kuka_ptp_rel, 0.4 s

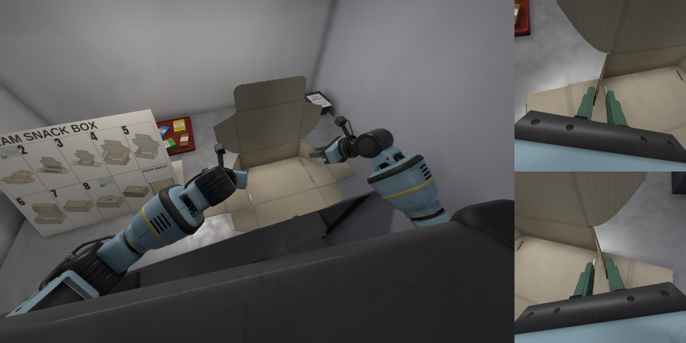R joints 39 40 -11 103 55 -67 -16, 568 -315 68, 59 36 -72, 54 -84 1, 23. L joints 63 15 -63 107 10 -81 50, 528 -6 68, 67 -21 -71, -31 -95 -1, 22. Torso joints 440. Base. Head -11 53. Camera 168 -14 544, 59 -12 -80, -19 -98 0

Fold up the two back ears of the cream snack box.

R: PTP_REL {A1 2.17, A2 12.27, A3 -1.45, A4 1.08, A5 18.40, A6 -10.02, A7 -38.76}
L: PTP_REL {A1 10.31, A2 9.52, A3 -5.32, A4 10.67, A5 24.36, A6 -1.24, A7 -31.26}
